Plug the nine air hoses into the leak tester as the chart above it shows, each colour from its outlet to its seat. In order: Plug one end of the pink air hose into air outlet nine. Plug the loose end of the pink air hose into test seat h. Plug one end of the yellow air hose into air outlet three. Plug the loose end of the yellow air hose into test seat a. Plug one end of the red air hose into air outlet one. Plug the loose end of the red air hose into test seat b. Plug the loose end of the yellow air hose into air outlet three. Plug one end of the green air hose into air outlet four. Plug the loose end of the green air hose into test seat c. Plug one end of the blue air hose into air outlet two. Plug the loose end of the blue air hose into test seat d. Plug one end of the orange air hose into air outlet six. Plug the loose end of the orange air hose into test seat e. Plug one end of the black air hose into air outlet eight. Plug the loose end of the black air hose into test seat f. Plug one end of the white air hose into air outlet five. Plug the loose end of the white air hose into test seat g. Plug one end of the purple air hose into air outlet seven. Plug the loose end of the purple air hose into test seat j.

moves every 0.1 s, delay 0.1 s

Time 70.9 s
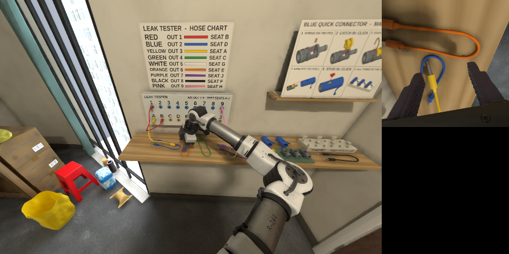C533 R488615385467591524522533408060e567581307

R497499511491511508500
R498499506496506504500
hold
hold
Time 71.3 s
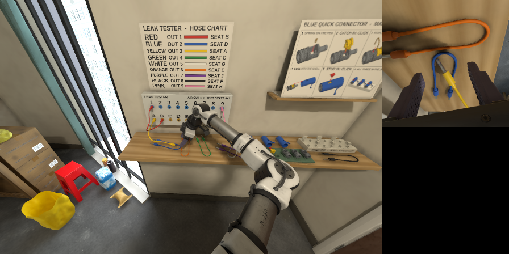C533 R486615391458589516497516401060e563583311

R501500500500500500500
hold
R499501500501500498472
R494502500506500490500
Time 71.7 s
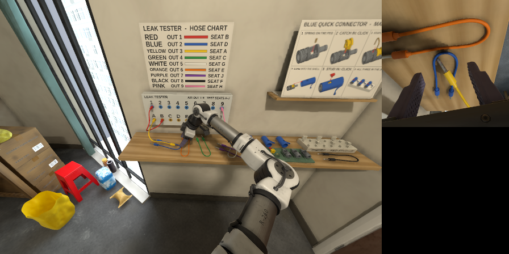C533 R487614392458589516496516401060e563583311

R489503499512500481500
R486503498515501477500
R486502499516501477500
R486504500515500478500e481475512
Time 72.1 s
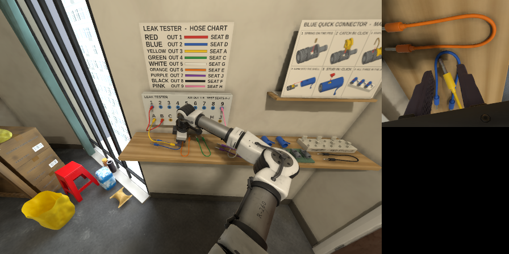C533 R482616391479593530501531405032e560573313

R485505501513500480500
R486508503509501487500
R488511505505501494500
R490513505
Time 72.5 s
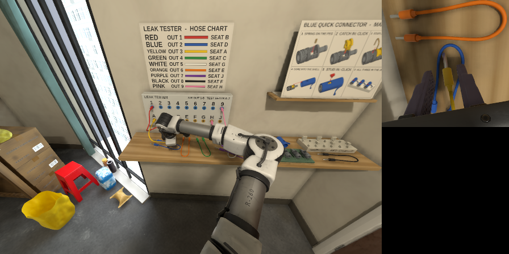C533 R476619392506587548511548413032e552565318

R491512505500500499468
R494508503
hold
hold
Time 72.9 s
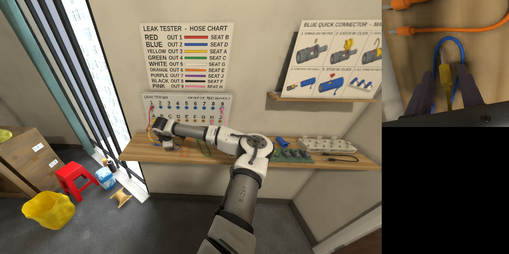C533 R472623394507587549512548413032e547567321

hold
hold
R500498500500498499500
R504486502501489492500
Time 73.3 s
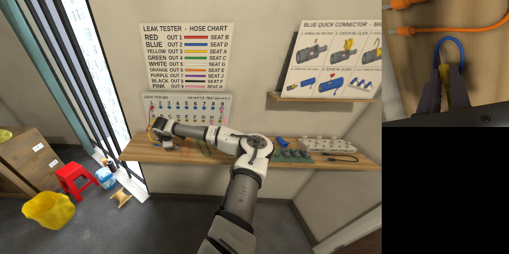C533 R472623394507587549512548413012e547567321

R509472504503480485500
R509466504504476482500
R506465505504475482500
R504465506503475482500
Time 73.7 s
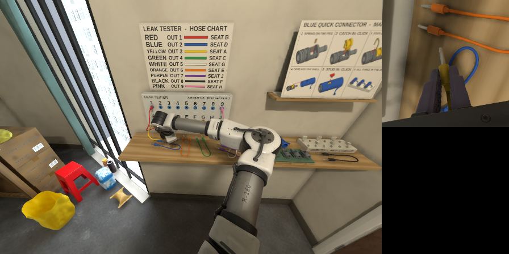C533 R475611395510583556547545424013e548559319

R502465506503475482500e501490495
R500464506504475482500e501496497
R499464507504476482500e502500498
R498463507504476481500e501497498
